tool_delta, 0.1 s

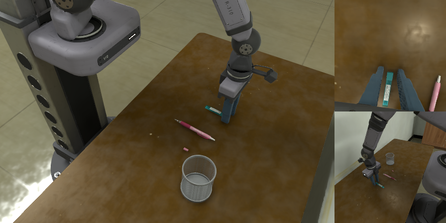R 198 675 591, 1 100 0, -57 0 -82, 30. Camera 1145, 0 74 67, 100 0 0

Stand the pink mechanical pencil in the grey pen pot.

R498509486500500500500
